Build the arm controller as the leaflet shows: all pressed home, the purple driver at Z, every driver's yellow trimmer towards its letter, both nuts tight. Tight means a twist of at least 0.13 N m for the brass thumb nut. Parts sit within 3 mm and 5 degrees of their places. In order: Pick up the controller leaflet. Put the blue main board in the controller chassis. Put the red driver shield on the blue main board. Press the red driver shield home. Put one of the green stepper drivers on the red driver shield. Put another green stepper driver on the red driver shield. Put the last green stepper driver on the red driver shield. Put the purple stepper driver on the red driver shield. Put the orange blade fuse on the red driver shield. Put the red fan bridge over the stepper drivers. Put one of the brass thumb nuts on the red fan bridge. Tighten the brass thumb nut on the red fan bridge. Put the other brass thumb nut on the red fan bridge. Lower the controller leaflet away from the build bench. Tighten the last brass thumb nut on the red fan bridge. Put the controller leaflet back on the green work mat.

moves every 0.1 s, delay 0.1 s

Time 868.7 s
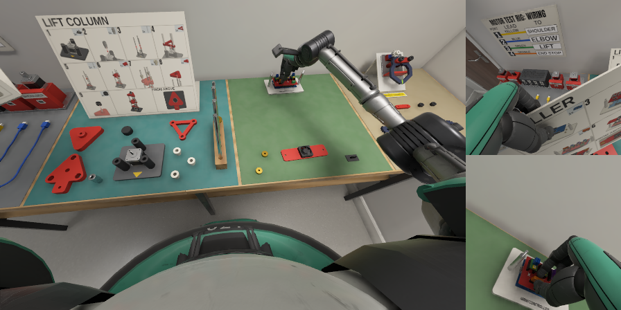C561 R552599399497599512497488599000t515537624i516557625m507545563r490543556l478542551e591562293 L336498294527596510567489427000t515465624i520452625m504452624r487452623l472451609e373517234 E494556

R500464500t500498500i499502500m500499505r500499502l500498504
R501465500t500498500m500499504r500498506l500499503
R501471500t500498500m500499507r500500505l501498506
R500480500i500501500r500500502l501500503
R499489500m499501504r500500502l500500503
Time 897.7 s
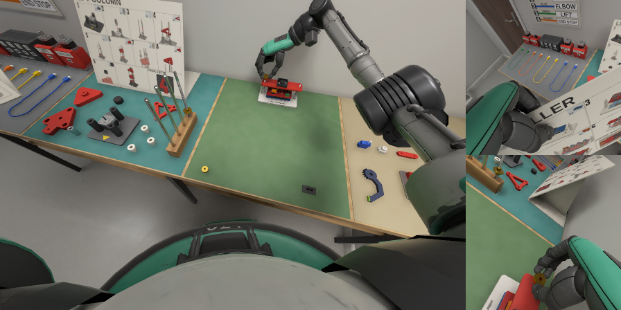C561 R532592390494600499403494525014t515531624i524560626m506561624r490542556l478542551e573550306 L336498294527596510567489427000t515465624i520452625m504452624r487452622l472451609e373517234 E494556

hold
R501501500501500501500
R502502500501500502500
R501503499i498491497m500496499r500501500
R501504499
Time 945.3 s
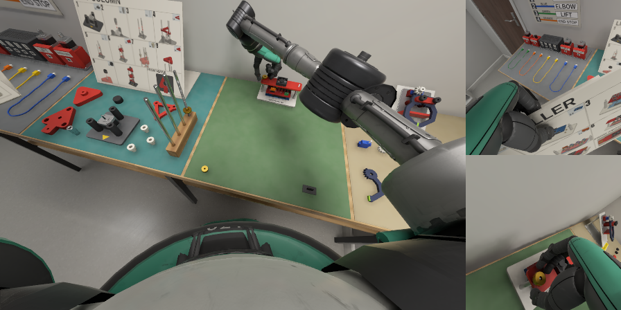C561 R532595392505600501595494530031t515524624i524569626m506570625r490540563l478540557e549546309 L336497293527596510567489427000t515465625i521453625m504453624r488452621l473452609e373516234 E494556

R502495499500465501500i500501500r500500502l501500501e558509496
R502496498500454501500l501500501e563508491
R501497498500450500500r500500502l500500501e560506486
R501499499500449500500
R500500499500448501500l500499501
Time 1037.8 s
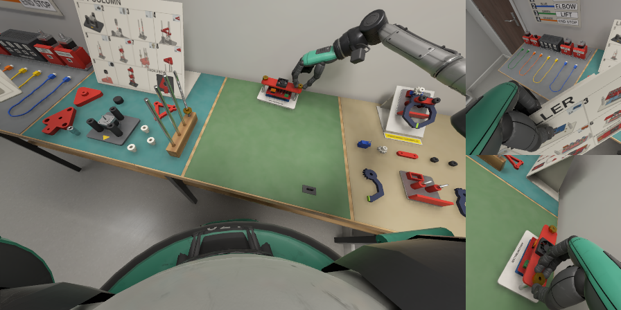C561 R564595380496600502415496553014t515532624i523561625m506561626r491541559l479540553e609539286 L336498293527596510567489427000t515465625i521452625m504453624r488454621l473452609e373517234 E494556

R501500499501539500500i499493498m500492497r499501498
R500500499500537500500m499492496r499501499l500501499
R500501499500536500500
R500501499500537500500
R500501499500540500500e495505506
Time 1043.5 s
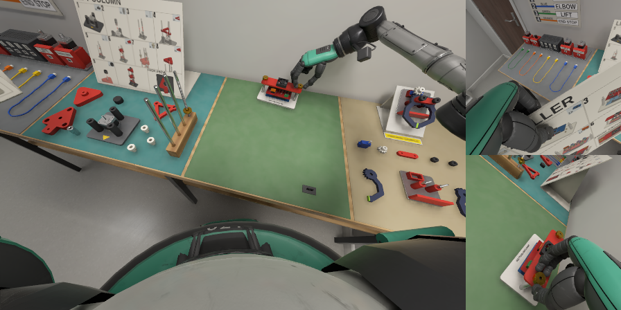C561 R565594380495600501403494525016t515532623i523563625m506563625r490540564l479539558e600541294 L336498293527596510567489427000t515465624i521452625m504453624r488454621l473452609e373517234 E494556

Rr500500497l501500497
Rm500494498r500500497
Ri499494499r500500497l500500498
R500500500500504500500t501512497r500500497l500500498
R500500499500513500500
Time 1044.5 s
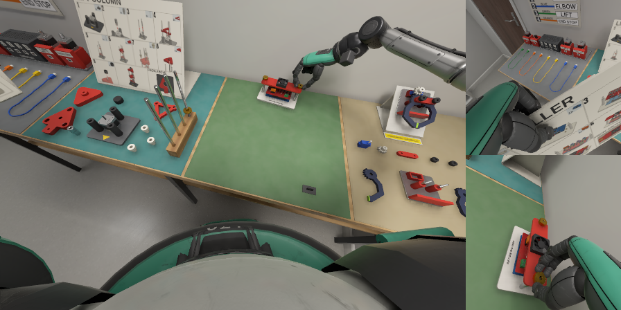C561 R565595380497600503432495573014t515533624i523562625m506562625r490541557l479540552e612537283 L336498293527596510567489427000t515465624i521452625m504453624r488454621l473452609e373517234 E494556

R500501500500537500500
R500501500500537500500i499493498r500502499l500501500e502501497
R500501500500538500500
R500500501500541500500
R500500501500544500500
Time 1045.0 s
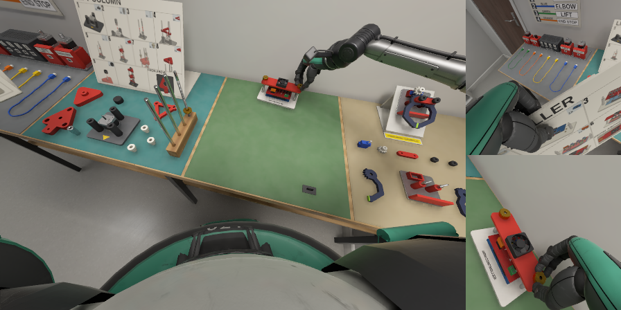C561 R564595379499600505495495600014t515533623i524562625m506562625r490543556l478542551e612537283 L336498293527596510567489427000t515465624i521452625m504453624r488455621l473452609e373517234 E494556

R501500501500545499500
R501500501500545499500
R501500501500545499500
R501501500499545500500e466501529
R501500500499545500500
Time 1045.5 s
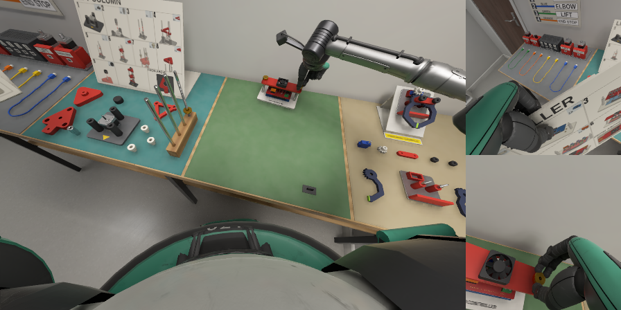C561 R564595380503600505570494571014t515532624i524561625m506561625r490543556l478542551e599540296 L336498293526596510567489427000t515465624i521452625m504453624r488455621l473452609e373517234 E494556

R501500501499538499500
R501500500499526499500e474501515
R501500499499515499500
hold
R502500500500501500500
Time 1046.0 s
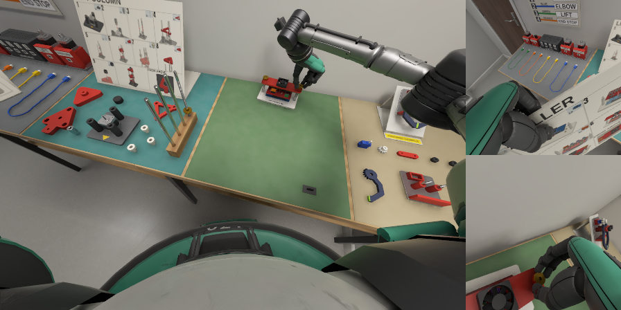C561 R564594380505600502596494527014t515532624i523561625m506561625r490543556l478542551e587540303 L336498293527596510567489427000t515465624i521452625m504453624r488455621l473452609e373517234 E494556

hold
hold
Rt501507498i499497499m500498499
Rt500501500i500500501m500500501
R501500499t500499500i500501500m500501500
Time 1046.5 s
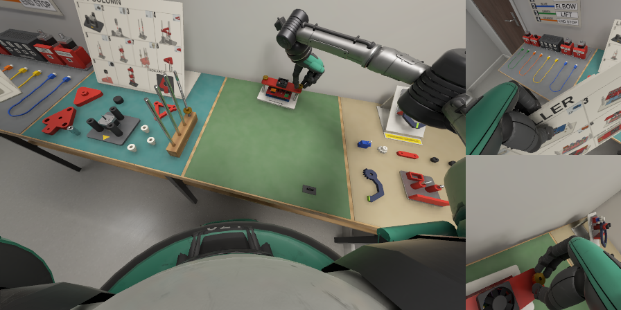C561 R564594380505600502596494527015t515531624i523561625m506561625r490543556l478542551e587540303 L336498293527596510567489427000t515465624i521452625m504453624r488455621l473452609e373517234 E494556

Rt500499500i500502500m500502500
Rt500499499i500502499m500503499
Rt500498500i500503500m500503500
Rt500494500i500506500m500506500r500499504l501498502
R500500500l501497503
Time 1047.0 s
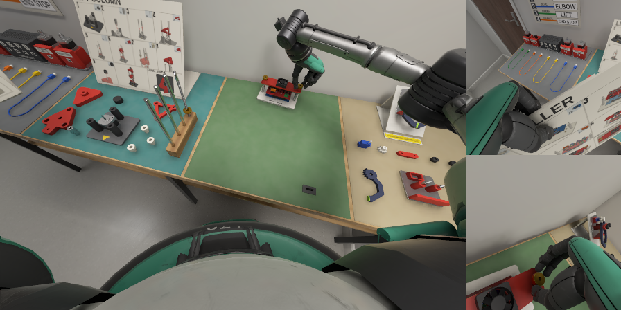C561 R564595380505600502596494527022t515528624i523565625m506565625r490543556l478542551e587540303 L336498293527596510567489427000t515465624i521452625m504453624r488455621l473452609e373517234 E494556

Rt500497500i500504500r500497504l500498505
Rr500499505l500500504
R500498500500494500500r500499505l500500503
R500497500500483500500m500501501r500500504
R502495500500470500500l500500502
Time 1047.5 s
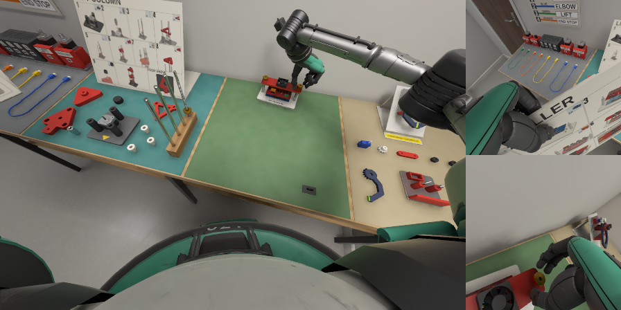C561 R564594380505600502594494534031t515524624i524570625m506569625r490540564l478539557e590540301 L336498293527596510567489427000t515465624i521452625m504453624r488455621l473452609e373517234 E494556

R502495499500458501500l501500502e539492475
R502496498500451501500r500500501e541491470
R501498498500449501500e538493467
R501499499500448501500
R501500499500448501500
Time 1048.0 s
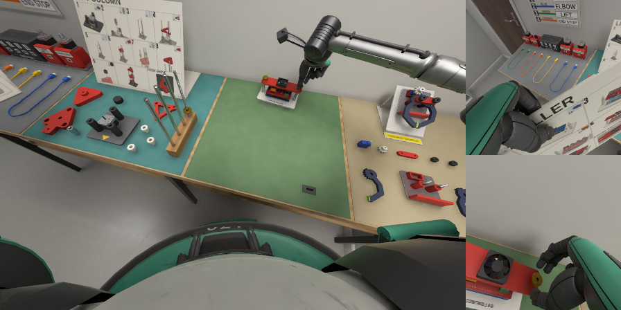C561 R564593380502600504538495592031t515524624i523570625m506570626r490540566l479539559e609537287 L336498293527596510567489427000t515465624i521452625m504453624r488455621l473452609e373517234 E494556

R501500499500452501500e517494480
R502499500501457501500
R502498501501461501500
R501499501500462502500
R501499501500463502500
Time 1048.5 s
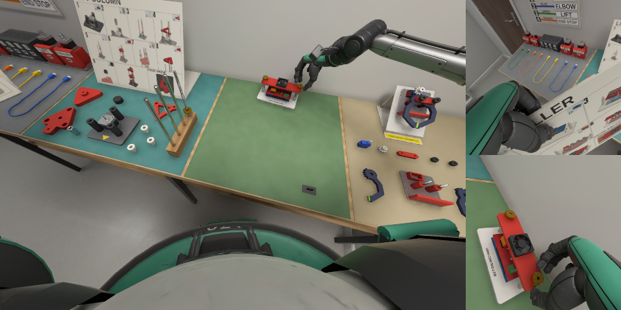C561 R565593379499600504457496590031t515524624i523570625m506570626r490540566l479539559e614536281 L336498293527596510567489427000t515465624i521452625m504453624r488455621l473452609e373517234 E494556

R501500501500462501500
R500501502500458501500
R500503501500456501500e472508529
R500504500501466501500
R500503500501480501500
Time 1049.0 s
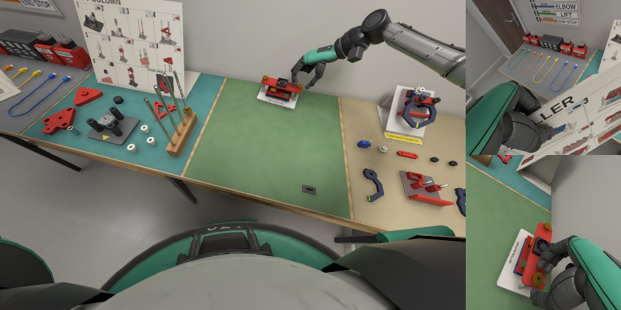C561 R565593380495600502407495537031t515524624i523570625m506570626r490540566l479539559e603540292 L336497293526596510567489427000t515465624i521452625m504453624r488455621l473452609e373516234 E494556

R500502499500491500500
hold
hold
R501500500
Rt500501501i500499501m500497500
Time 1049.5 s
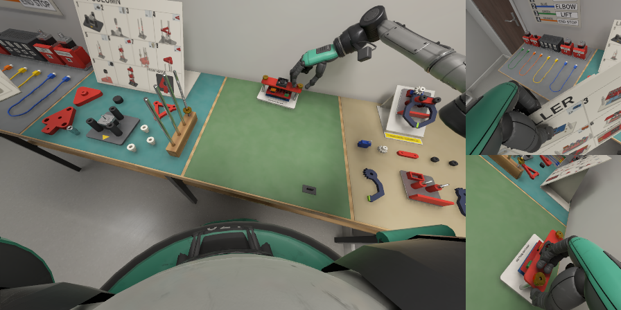C561 R564594380494600502403494525031t515524624i523570625m506570626r490540566l479539559e601540294 L336497293527596510567489427000t515465624i521452625m504453624r488455621l473452609e373516234 E494556

R500500500t500506501i500493501m500491500
R500500500t500508500i500491500m500495499
R500500500t501506499i500496499m500496499r500500499
Rt500501500i500497500m500498500r499500500
Ri500498500m501500500
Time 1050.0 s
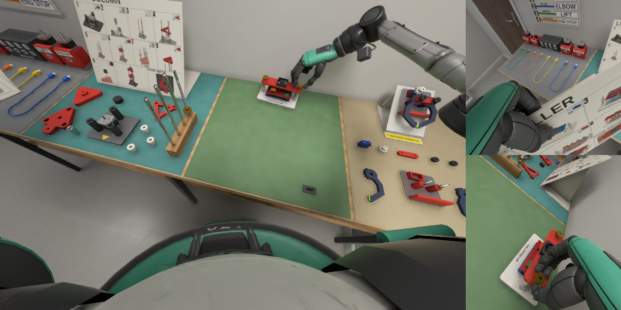C561 R564594380495600501403494525018t515530624i524563625m506563625r490540566l479539559e601540294 L336497293527596510567489427000t515465624i521452625m504453624r488455621l473452609e373516234 E494556

R500500500500499500500t501505499i500496499m500498499r500500499l500500499
Rt501511497i499494498m500496498r501500497l500500497
Rt501506498i499497499m500498499l501500497
Rt501507498i499496499m500498499r500500497
R501499499500502500500t501508498r500500497l501501498
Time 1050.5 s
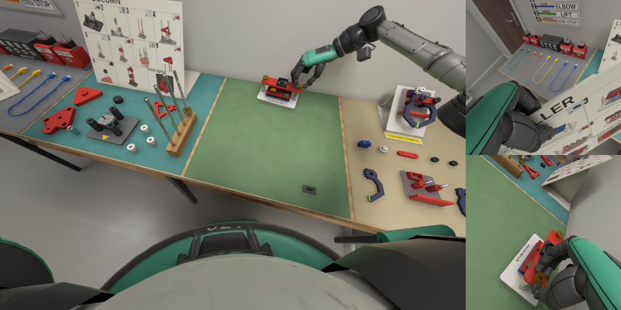C561 R564594380495600501403494524016t515531624i524562625m506562625r490540563l479539557e600540294 L336497293527596510567489427000t515465624i521452625m504453624r488455621l473452609e373516234 E494556

R501499499500510500500t501509497i499495498m500497499l500500498
R500500500500519500500t501510497i499493498m500496499r500500497l500500498
R500500499500530500500m499495498r500500497l500500498
R501499499500539499500l500501498
R501500499500541500500t502511497r500501498l500501498e521486478
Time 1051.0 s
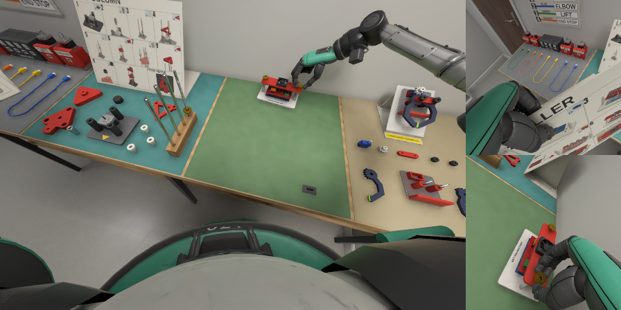C561 R564595380496600502418495557015t514532624i524561625m506562624r491540559l479540553e610539286 L336497293527596510567489427000t515465624i521452625m504453624r488455621l473452609e373516234 E494556

R500500499501538501500t502513496i499492497m500494498
R500499499500537500500t502514496r499501498l500501499
R500500499500537500500r499501499
R500500499500537500500t502513496l500501499e498504502
R500500500500540500500r500502499
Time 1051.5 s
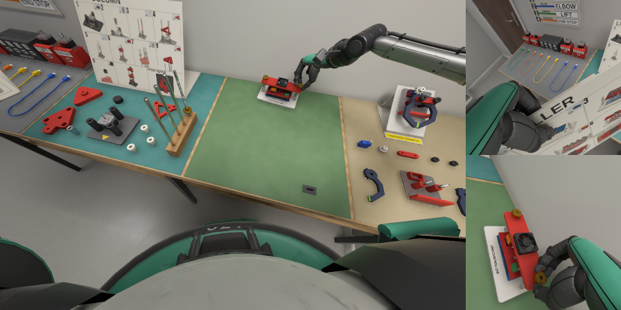C561 R564595379499600505475495597014t514533624i524561625m506562625r490541557l478541551e614535281 L336497293527596510567489427000t515465624i521452625m504453624r488455621l473452609e373516234 E494556

R500500500500544500500
R500500501500545500500
R500500501500545499500
R500499501500545499500e471502529
R500499501499545499500
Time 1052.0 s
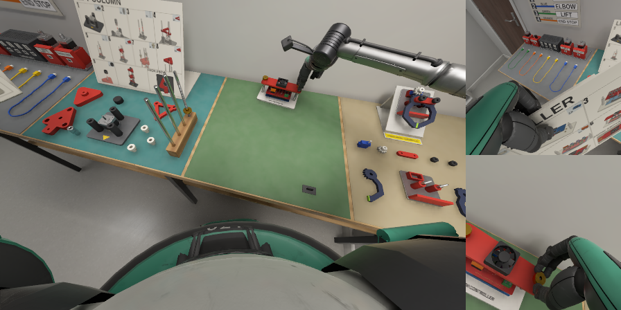C561 R564595380502600505552494585014t514532624i524561625m506561625r490543556l478542551e604538292 L336498293526596510567489427000t515465624i521452625m504453624r488455621l473452609e373517234 E494556

R500500501499544499500e463502528
R501500500499542499500t504514496i498493498
R501499500499532499500
R500500500499520500500
R501500499499510500500e490498506
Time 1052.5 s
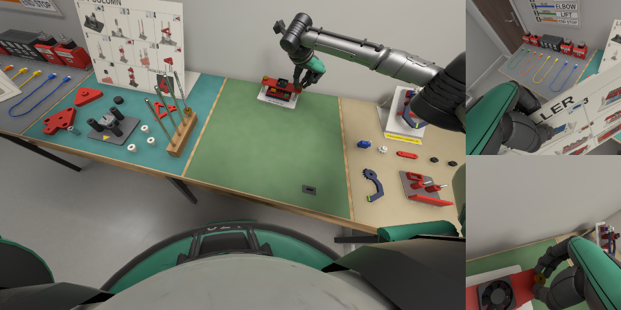C561 R564595380505600503595494532014t514532624i524560625m506561624r490543556l478542551e588540302 L336498294527596510567489427000t515465624i521452625m504453624r488455621l473452609e373517234 E494556

hold
hold
Rt502512497i499494498m500496498
Rt501506499i499497499m500498499
Rt499500500i499500500m500501500
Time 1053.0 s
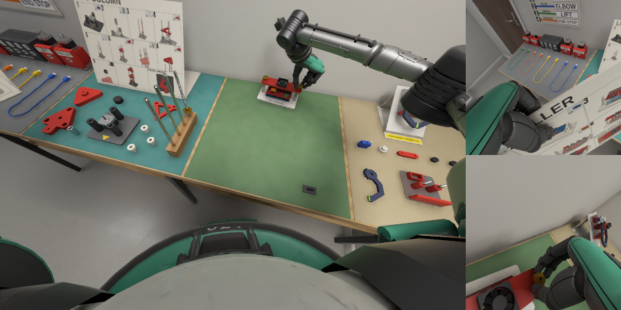C561 R564595380505600502596494527014t515531624i524560625m506561624r490543556l478542551e587539303 L336498293527596510567489427000t515465624i521452625m504453624r488455621l473452609e373517234 E494556

Rt500499500i500501500
R500500500t500499500i500502500m500502500
Rt500498500i500502500m500502500
Rt500497500i500503500m500503500
Rt501494500i500506500m500506500r500500503l500499501
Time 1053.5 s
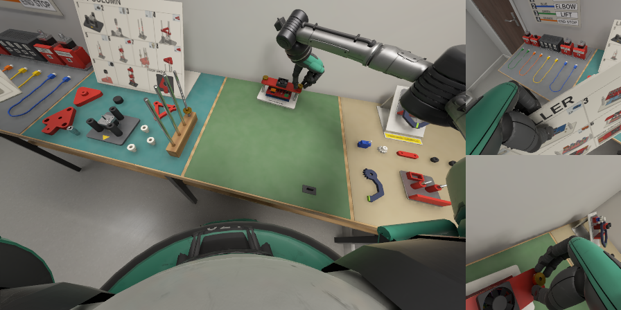C561 R564595380505600502596494527020t514529624i524563625m506563625r490543556l478542551e587539303 L336498293527596510567489427000t515465624i521452625m504453624r488455621l473452609e373517234 E494556

Rt501496500i500506500r500499504l501498505
Rt501496500m500504501r500496505l500499504
Rr500498505l500499503 Lt502476490i498519490
R500498499500492500500r500500504l500500502
R501496499500481500500r500501503
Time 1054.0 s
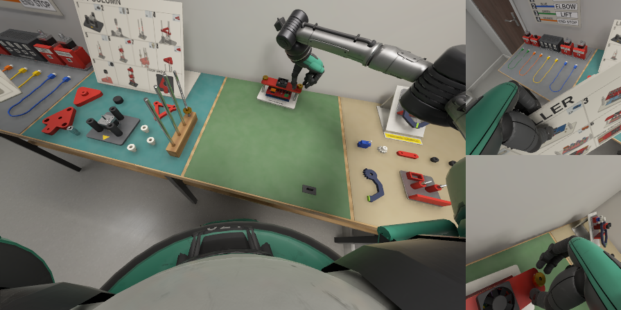C561 R564595380505600502596495528032t515523624i524570625m506570625r490540563l478540555e588539302 L336498293527596510567489427000t515465624i521452625m504453624r488455621l473452609e373517234 E494556

R502495499500469500500t500501500r500500502l500500502
R502495499500457501500t500501500r500500502
R502496499500451501500l500500502e540492470
R501498498500449500500r500500501e536491469
R500500499500448500500l501500501
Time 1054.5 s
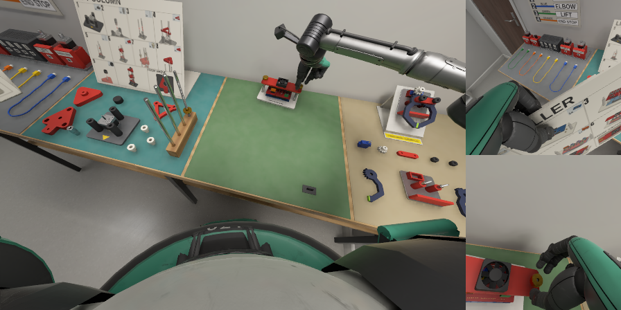C561 R564592380503600504554495584031t515524624i524570625m506570625r490541566l478540558e606536290 L336497293527596510567489427000t515465624i521452625m504453624r488455621l473452609e373517234 E494556

R501500499500449501500
R502499500500453501500l501499501e517494479
R502499500500458501500
R502499500500461502500
R502501501500462502500
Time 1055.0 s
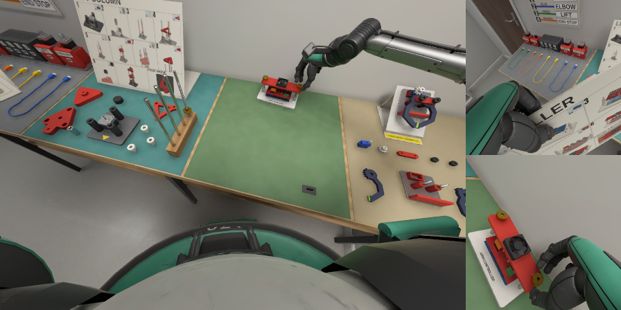C561 R564593379500600504469496595031t515524624i524570625m506570625r490540566l479539560e614534281 L336498293527596510567489427000t515465624i521452625m504453624r488455621l473452609e373517234 E494556

R502500502501462501500
R500500502501461501500
R500501501500457501500
R500503500500456501500
R500504500500468501500
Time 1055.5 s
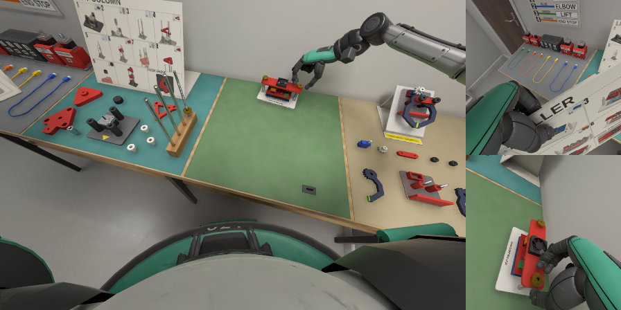C561 R564593380496600502412495548031t515524624i524570625m506570625r490540566l479539560e605540290 L336498293526596510567489427000t515465624i521452625m504453624r488455621l473452609e373517234 E494556

R500504500500482500500
R501502499500492500500
hold
hold
hold
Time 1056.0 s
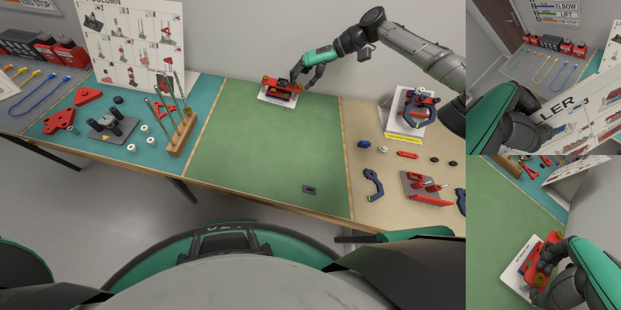C561 R564594380494600501403494525031t515524624i524570625m506570625r490540566l479539560e600541294 L336498293527596510567489427000t515465624i521452625m504453624r488455621l473452609e373517234 E494556

Rt500503500i500497500m500496500
Rt500509500i500491500m500491500
R501500499500500499500t500502500i500499500m500499500
Rt500507498i500497499m500497498r500500498l500501499
Rt500503500i500496500m500495500r500499500l500501500
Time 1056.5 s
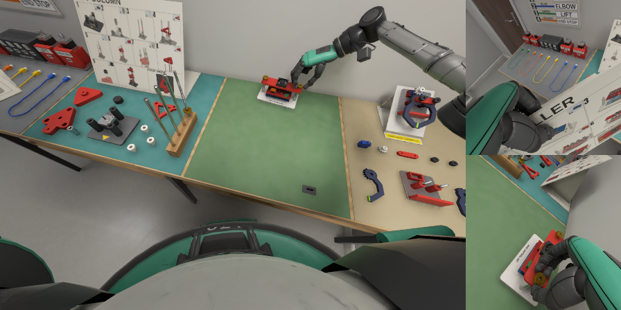C561 R565595379495600501403495525021t515529624i524565625m506565625r490540566l479539560e601541294 L336498293527596510567489427000t515465624i521452625m504453624r488455621l473452609e373517234 E494556

Ri500496500m500496500r500500501
R500500500t500496501i500496500m500502500r500500501l500500501
Rt500503499i500499500m500498499l500499500
Rt501509497i499496499m500495498r500500497l500500498
Rt501511497i499496498m500494498
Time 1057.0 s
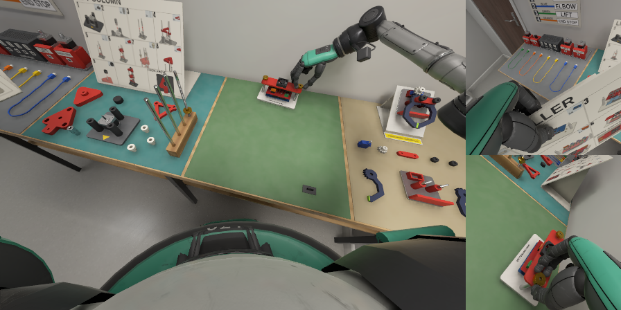C561 R564595379495600501403495525017t515531624i524562626m506563625r490540566l479539560e601541294 L336498293527596510567489427000t515465624i521452625m504453624r488455621l473452609e373517234 E494556

Rt500507498m500496498r500500497l501500497
Rt500508498m500495498r500500497l501501497
R500500499500502500500r500500497
R500500499500511500500t501508498r500500497l500500498
R501500500500522500500r500500497l500500498
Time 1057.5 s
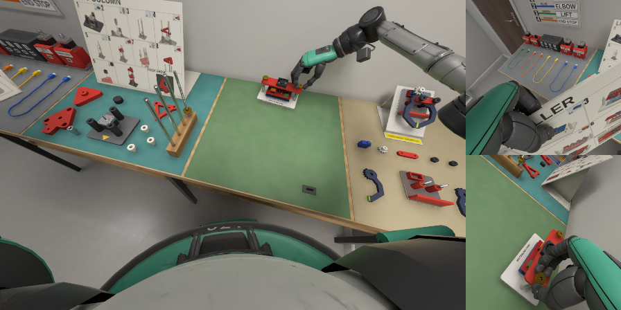C561 R564595379495600501404495528015t515532624i524561625m506562625r490540561l479540555e603541292 L336498293527596510567489427000t515465624i521452625m504453624r488455621l473452609e373517234 E494556

R501500500500533500500
R501500499500540500500t501509497i499496499r500501497l500501498e525488475
R501500499500540500500t501510497i499495499m500494498l500501498
R500500499501538501500t501512496i499493498m500493497
R500500500501537500500r499501499l500501499
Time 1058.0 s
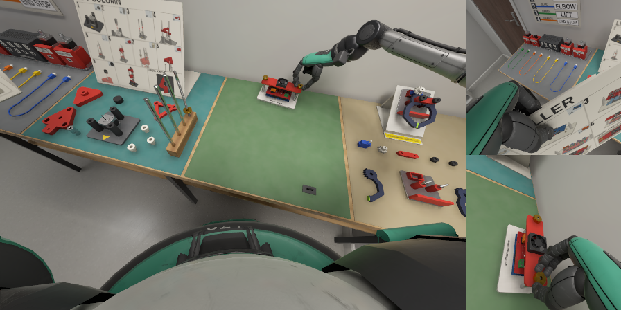C561 R565595379497600503441496580015t516533623i524562625m506563625r491541557l479541552e613536282 L336498293527596510567489427000t515465624i521452625m504453624r488455621l473452609e373517234 E494556

R500500500500536500500
R500500500500538500500r499502499e498504502
R499500500500541500500
R499500500500543500500
R500500500500544500500
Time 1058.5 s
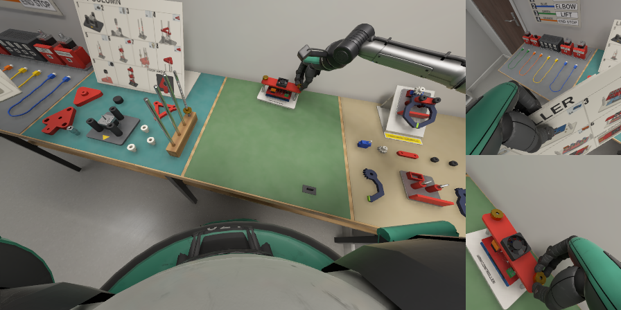C561 R564595379500600505509495600014t515533623i524561625m507562625r490543556l478542551e611537284 L336498293527596510567489427000t515465624i521452625m504453624r488455621l473452609e373517234 E494556

R500500500500545500500e476503525
R500500500500545499500
R500500500499545499500
R501500500499545499500e463501528
R501500500499540499500t501510497i499495498m499494498
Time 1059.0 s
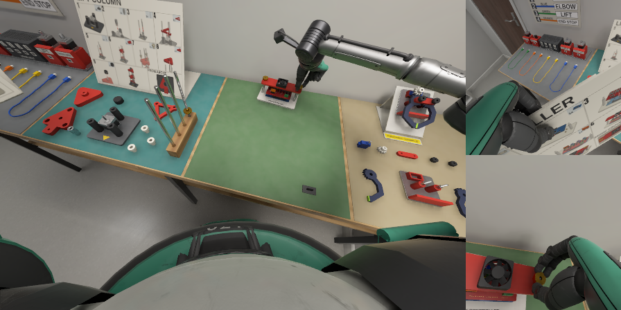C561 R564595380503600504580495560014t515532623i524561625m507562624r490543556l478542551e595539298 L336498294527596510567489427000t515465624i521452625m504453624r488455621l473452609e373517234 E494556

R501500500500528499500t501507498i499496499m499496499
R501500499500516500500i499497499
R501500499499507500500t501508498
R501500499499502500500 Li498518491m501504498r501504498
Rt500510498i499496499
